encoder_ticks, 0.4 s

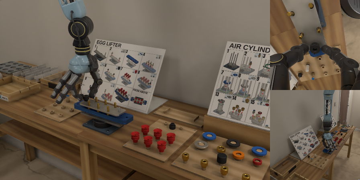R joints -25 73 -19 106 85 18 140, 612 87 900, 0 1 -100, -91 42 0, 29, tips 0 -27 176, 30 124 157, 0 25 179, -30 124 157. Torso joints 867. Base. Camera -279 -722 1381, 79 50 -36, 53 -85 -1
1760,2878,1836,3254,3014,2254,3643,29,0,-27,176,30,124,157,0,25,179,-30,124,157,867,0,0,2048

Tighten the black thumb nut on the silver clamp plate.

1791,2868,1869,3253,2969,2224,3338,29,0,-27,176,30,124,157,0,25,179,-30,124,157,867,0,0,2048
